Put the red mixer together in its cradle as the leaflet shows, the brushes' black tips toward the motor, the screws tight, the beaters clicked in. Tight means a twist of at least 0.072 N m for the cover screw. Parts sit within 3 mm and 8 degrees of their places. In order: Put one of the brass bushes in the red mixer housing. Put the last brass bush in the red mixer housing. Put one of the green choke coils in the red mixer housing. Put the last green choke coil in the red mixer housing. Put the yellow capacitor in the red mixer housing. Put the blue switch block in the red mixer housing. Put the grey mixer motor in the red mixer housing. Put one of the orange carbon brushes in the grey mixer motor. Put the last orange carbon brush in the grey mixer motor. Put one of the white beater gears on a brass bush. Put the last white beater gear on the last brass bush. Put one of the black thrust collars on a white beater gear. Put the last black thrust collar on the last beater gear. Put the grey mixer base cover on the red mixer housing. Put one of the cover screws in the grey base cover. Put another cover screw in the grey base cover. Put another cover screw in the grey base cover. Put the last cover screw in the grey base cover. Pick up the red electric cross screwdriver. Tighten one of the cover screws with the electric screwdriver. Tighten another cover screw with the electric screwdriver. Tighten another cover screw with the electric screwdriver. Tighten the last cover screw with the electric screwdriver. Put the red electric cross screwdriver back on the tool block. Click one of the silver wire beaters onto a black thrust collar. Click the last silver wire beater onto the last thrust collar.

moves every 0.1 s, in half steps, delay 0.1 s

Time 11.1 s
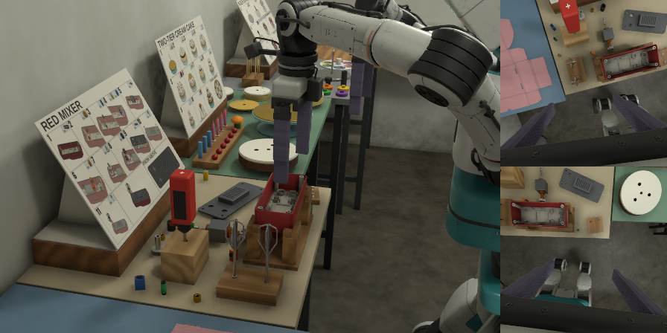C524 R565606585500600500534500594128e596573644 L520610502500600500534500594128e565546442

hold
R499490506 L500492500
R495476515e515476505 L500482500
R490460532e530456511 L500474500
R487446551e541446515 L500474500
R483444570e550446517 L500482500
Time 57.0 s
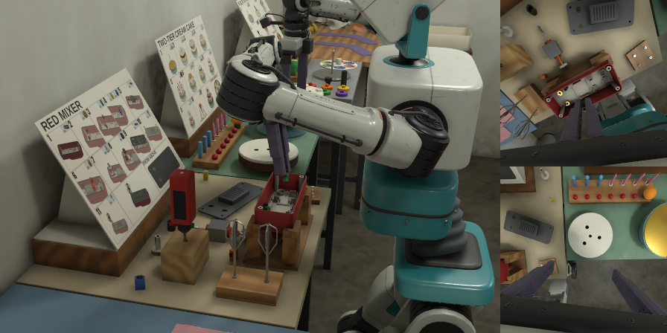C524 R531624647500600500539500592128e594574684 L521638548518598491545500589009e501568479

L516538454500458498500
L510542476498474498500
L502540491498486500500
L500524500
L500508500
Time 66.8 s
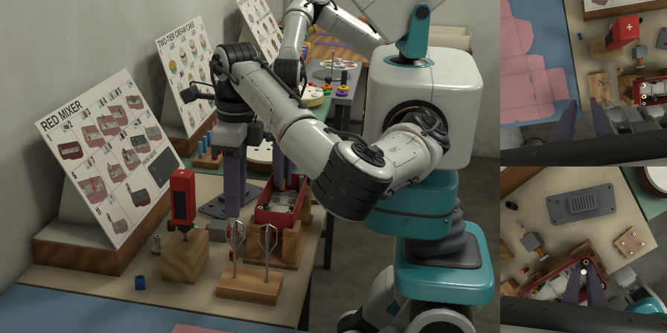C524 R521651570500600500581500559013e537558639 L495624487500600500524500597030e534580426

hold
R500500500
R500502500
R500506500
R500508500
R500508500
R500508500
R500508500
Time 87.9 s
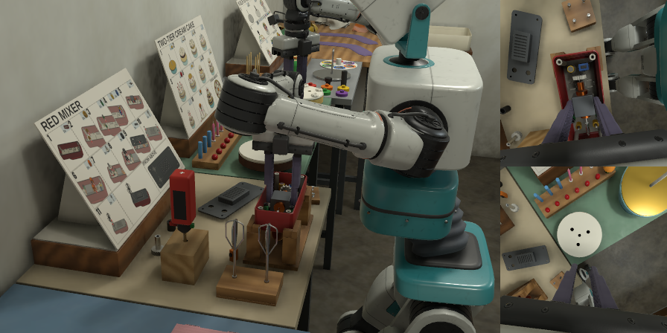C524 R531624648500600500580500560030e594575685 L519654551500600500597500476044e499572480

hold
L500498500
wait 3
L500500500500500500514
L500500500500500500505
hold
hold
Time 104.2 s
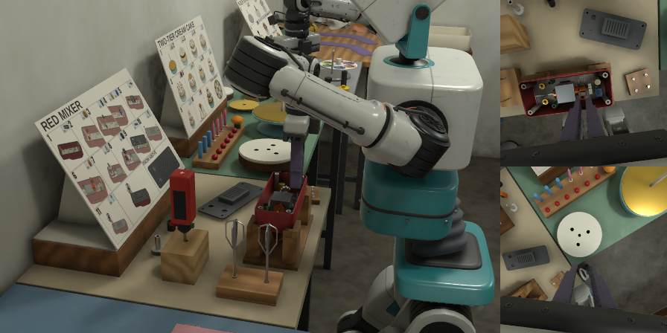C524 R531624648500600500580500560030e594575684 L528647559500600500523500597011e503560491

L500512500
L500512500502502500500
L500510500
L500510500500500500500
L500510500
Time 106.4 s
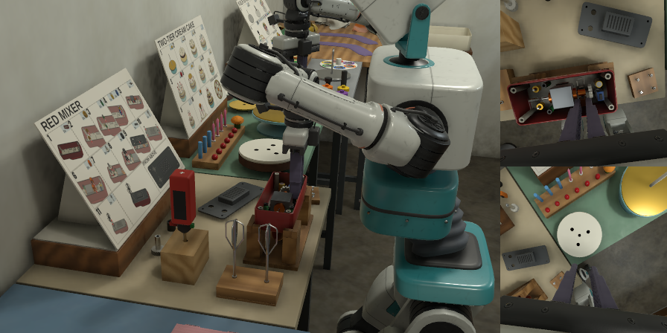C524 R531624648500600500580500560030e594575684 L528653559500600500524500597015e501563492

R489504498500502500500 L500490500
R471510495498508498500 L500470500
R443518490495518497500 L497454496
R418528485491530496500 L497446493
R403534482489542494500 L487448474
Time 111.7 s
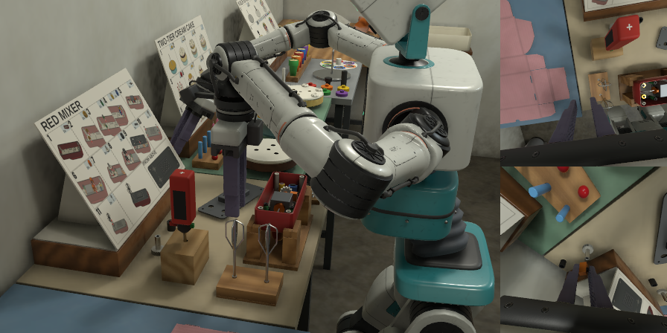C524 R455657632453585474550501413021e555578671 L495624487500600500524500597030e534579427

R620498479498482498500e585498551
R616502466500480498500e580512544
R609502453500480498500
R596502435500480498500
R578504418500480498500
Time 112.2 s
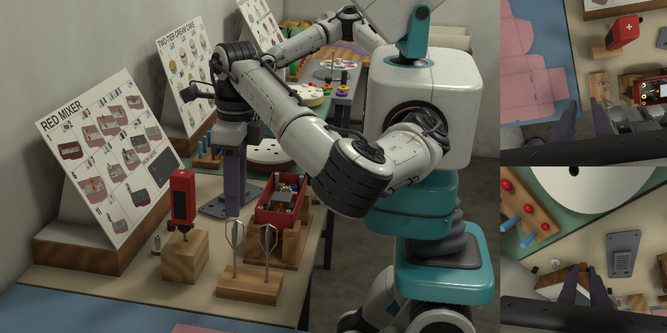C524 R482656623458584467562501422021e572578680 L495624487500600500524500597030e534579426

R555506402500482498500
R532508390500482498500
R508510382500480498500e421478458
R490510382500480500500e408478444
R474512385498484500500e407488436
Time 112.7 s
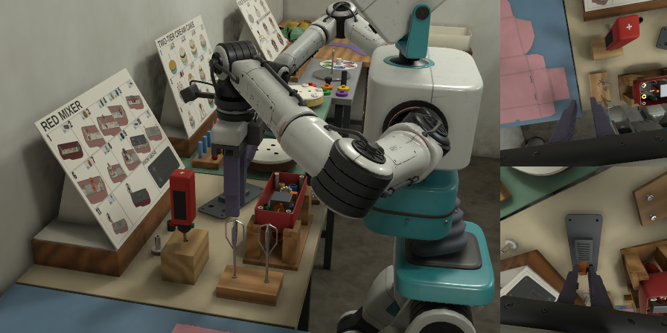C524 R492658595465585461575500434021e564575676 L495624487500600500524500597030e534579427

R465514389498486500500e409500430
R458516394498486500500e414510425
R455520401498488500500e425516425
R463524422498492502500
R474530446498496502500
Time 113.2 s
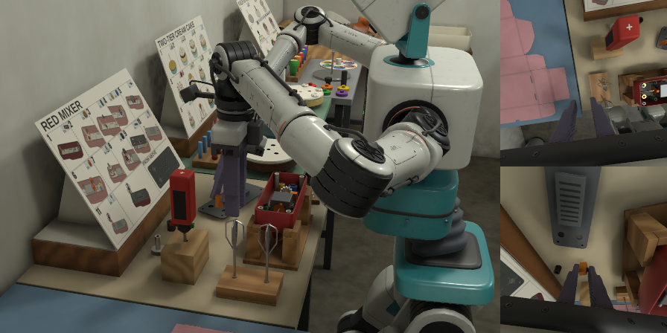C524 R482664564472585456584499445021e538576653 L495624486500600500524500597030e534579427

R483534473498498502500
R492536491
R498522500
R500508502
hold
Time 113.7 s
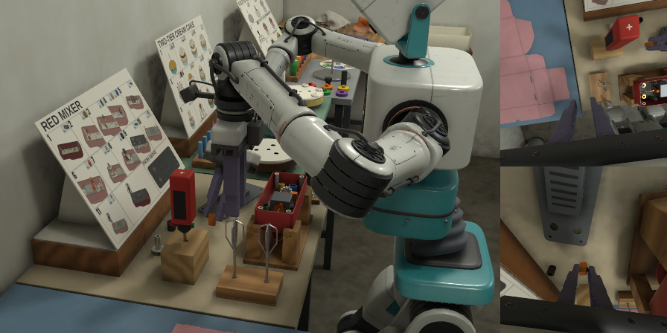C524 R480670561471585455584500446021e534580649 L495624487500600500524500597030e534579426

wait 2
R498500500
R498502500502498500500
R498504500
R500506500500500500500
R500508500
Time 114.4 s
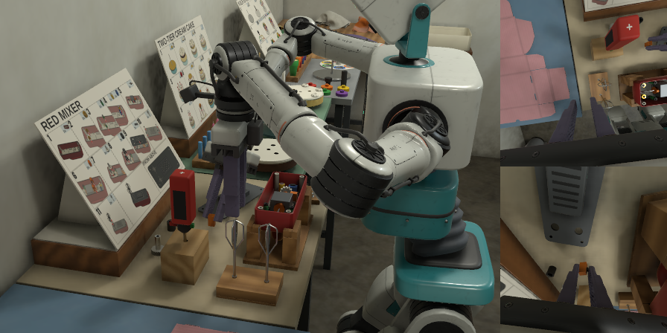C524 R479671561472585456584500447021e534581649 L495624487500600500524500597030e534579426

R500508500
R500508500
R500510500
R500510500
R500508500
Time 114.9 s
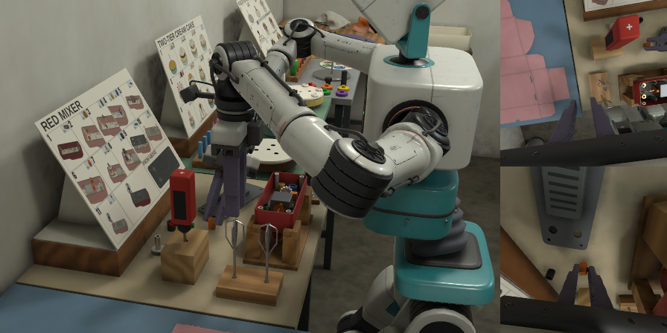C524 R479674561471585455584500446021e533582648 L495624487500600500524500597030e534579426

hold
R500502500
hold
hold
R500502500500500500515
R500502500500500500512
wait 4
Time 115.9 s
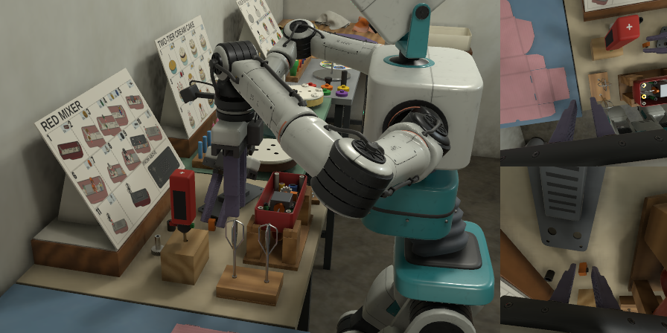C524 R479674561471585455584500446033e533583648 L495624487500600500524500597030e534579426

R500488500
R500468500
R498458502505512495500
R499462506512536490500
R499470506517554484503e486434436
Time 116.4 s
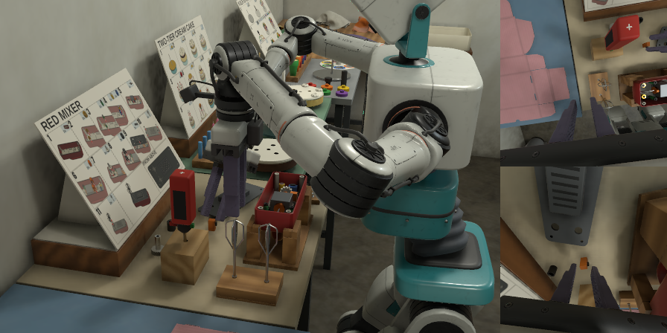C524 R479668561471587460580499440033e534576646 L495624487500600500524500597030e534579426

R498478509521562480500e484442426
R498484509518566474500e481464422
R495488505515568473500e482480424
R494494499511566471495e480496426
R493498495509566472500
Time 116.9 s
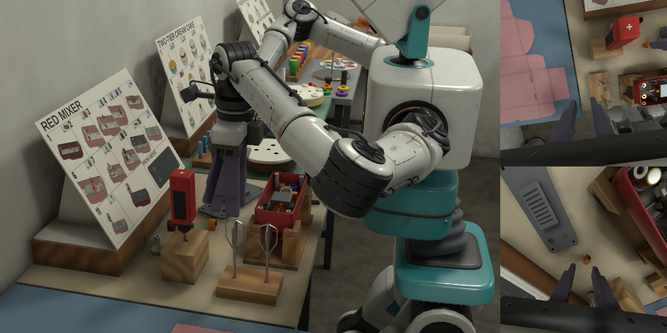C524 R479663563474596489538499408036e530567630 L495624487500600500524500597030e534579427

R495508495505564473500
R501516494501560473505
R502522498498546478500
R502526500498528488500
R502524500499514494500
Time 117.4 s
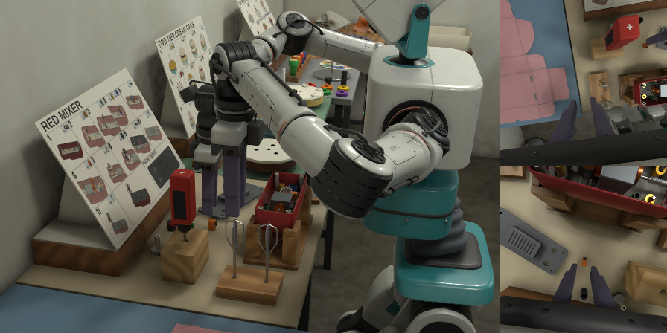C524 R478665562498600500483500401030e525573616 L495624487500600500524500597030e534579427

R500512500500506498500
hold
hold
hold
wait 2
R502510498500494500500
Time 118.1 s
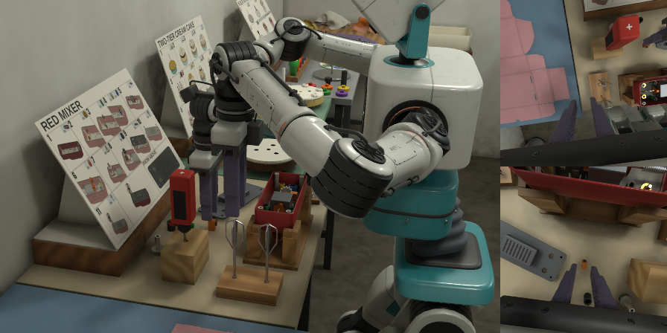C524 R478668562500600500476500403031e524576615 L495624487500600500524500597030e534579426

R502520498500490500500
R502524498
R500520500
R500512500
hold
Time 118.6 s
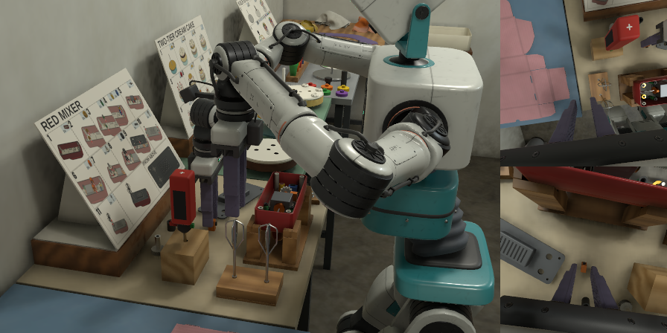C524 R478673562500600500481500402031e524578614 L495624487500600500524500597030e534579426

hold
R500500500500500500469
hold
hold
hold
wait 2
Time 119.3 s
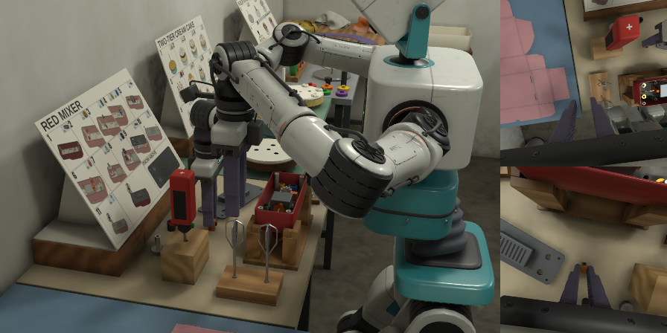C524 R478673562500600500481500402011e524578614 L495624487500600500524500597030e534579426

hold
hold
R500478500
R500454500
R502428500
R506410501
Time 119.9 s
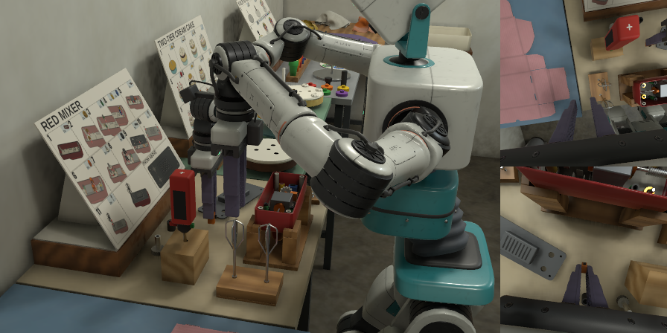C524 R478667562500600500481500402011e524576615 L495624487500600500524500597030e534579426

R514398501500502500500
R527396501
R543402500500502500500
R557412499500502498500
R569434501500502498500
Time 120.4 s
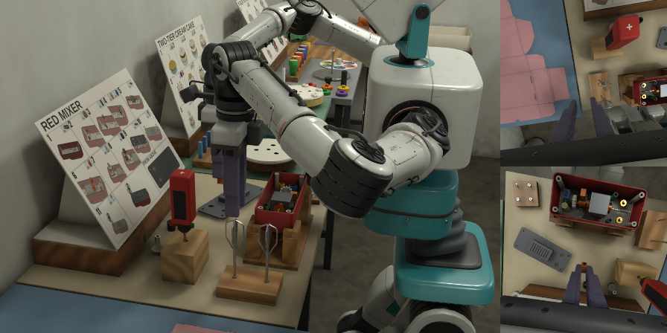C524 R487638562499600500479499402011e532557621 L495624487500600500524500597030e534579426

R580458501
R591480499502502498500e535458524
R595494498e534462520
R582508501500502498500
R561522501500502498500
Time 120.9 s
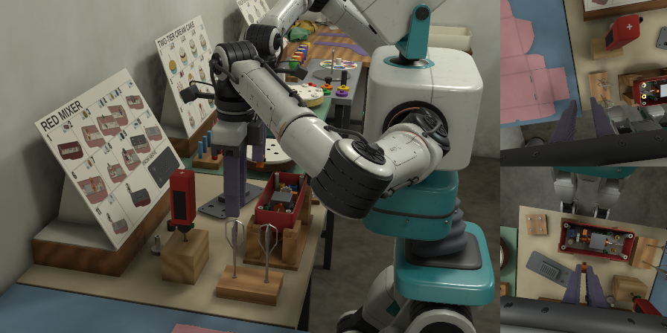C524 R510632562499600500477500403011e541547628 L495624486500600500524500597030e534579427

R536542499
R516556499
R506554501
R502544500
R500524500
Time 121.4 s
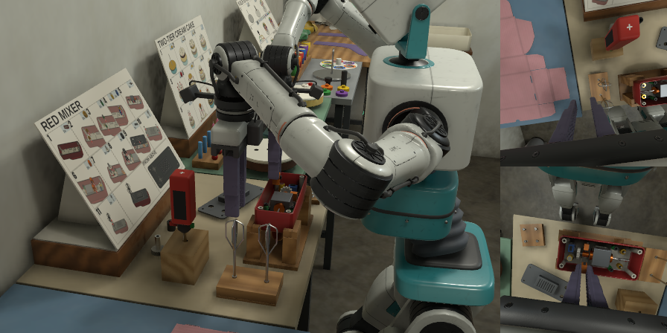C524 R516644562500600500477500403011e539549628 L495624487500600500524500597030e534579427

R500508500
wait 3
R500500500
R502502500500502500500
R502506500
R500508500
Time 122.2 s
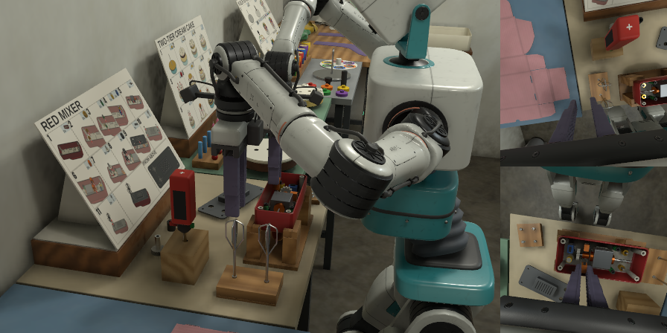C524 R516646562500600500476500403011e538550628 L495624487500600500524500597030e534579427

R500510500
R500510500
R500510500
R500510500
R502510500
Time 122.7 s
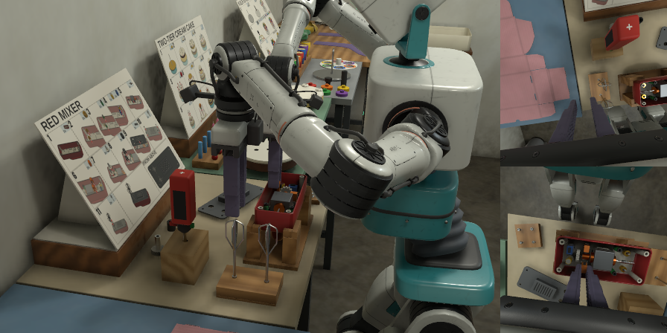C524 R516649562500600500476500403011e537551627 L495624487500600500524500597030e534579427

R502510500
R500512500
R498512500
R500512500
R500510500
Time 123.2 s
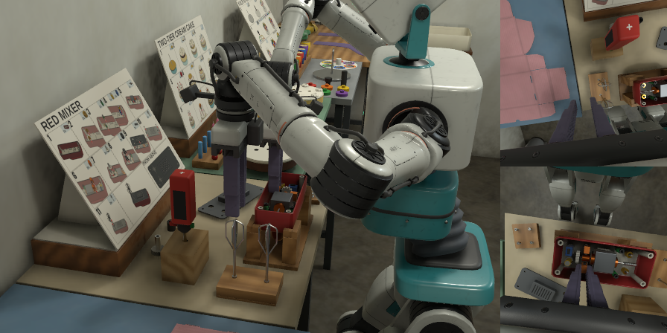C524 R516652562500600500476500403011e537552627 L495624487500600500524500597030e534579427

R500510500
R500510500
hold
R500504500
hold
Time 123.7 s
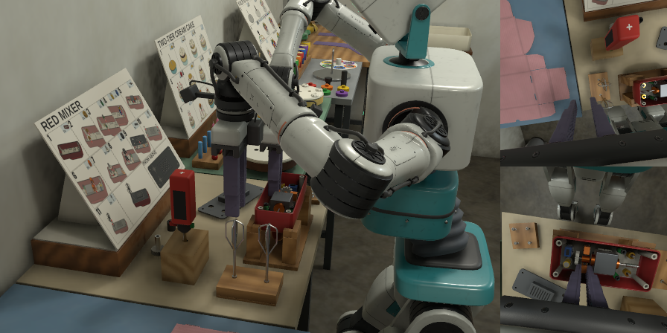C524 R516654562500600500476500403011e536553626 L495624487500600500524500597030e534579427

hold
R500500500
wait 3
R500500500500500500514
R500500500500500500504
hold
R500502500
R500496500 L492502500
R500476500 L475510499500498500500
R500456502 L454520503500496500500
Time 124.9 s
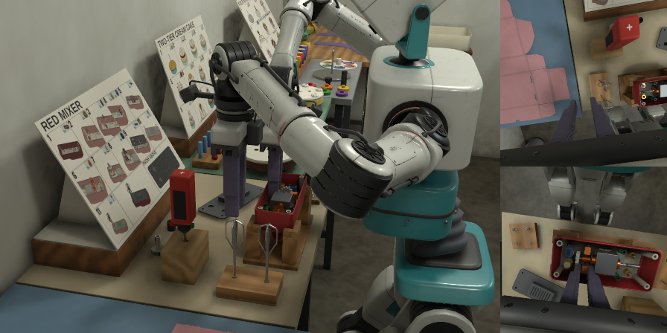C524 R516654562500600500476500403015e536553626 L494624487500600500524500597030e533579427

R501448504 L428528507500492500500
R503448516 L411536513500490500503
R507452539 L404542522500486502500
R512458565500500500505 L407544536500484502496e445490551
R515464591 L412544549500482502500e441490562
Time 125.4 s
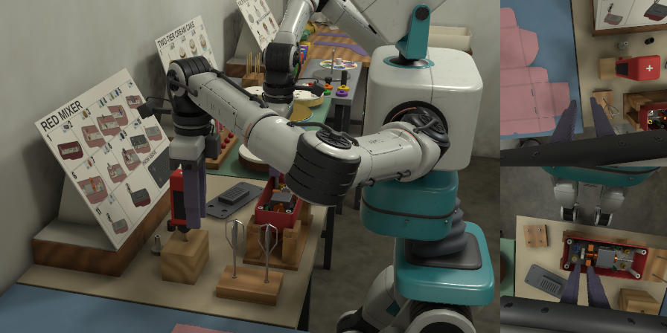C524 R517639568499600500476500403015e544547637 L472634490501600500514500599030e520577437

R518468606500500498507 L418546562500482502493e442494568
R521472612 L431546576501480504500
R522476614502500500512 L443544586501480504500
R522480616 L457544594500482502500
R522480616502500498503e584528578 L468544600500482502500
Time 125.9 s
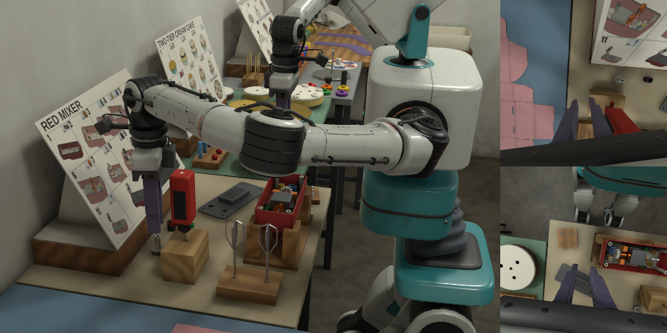C524 R521632594499600499476499403027e559549658 L455645507501600500498500600024e507577454

R522482616e584534570 L479546602500484502500
R522484616e583542562 L490548596500486502503
R522484616e581548554 L497550580501490504500
R522486614e576550545 L501548559500492502500
R518486608e568550536 L502542532502496502496
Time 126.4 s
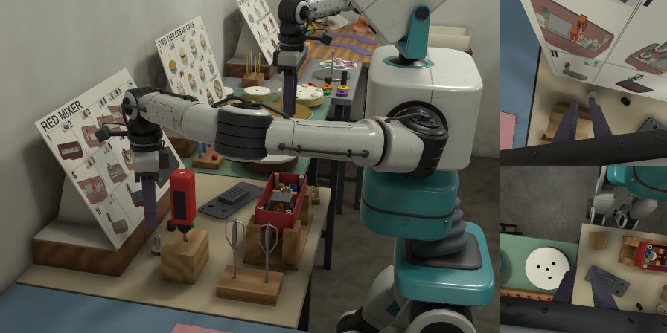C524 R528627628500600499476499403030e586563680 L450659533501600499484501599027e497584477

R516488597e553544524 L500532512502498502500
R514492573e537532515 L500518500
R507496548e522518508 L500504500500500500506
R502498522 L500500500
hold
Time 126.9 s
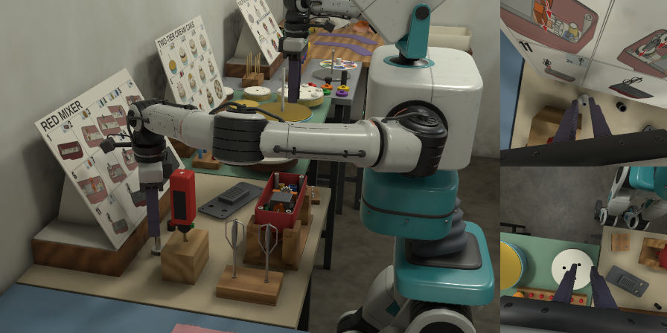C524 R531624647500600499476499403030e596571684 L450665536500600500483500599023e497586478

hold
R500500500
hold
hold
L500510500
L500518500
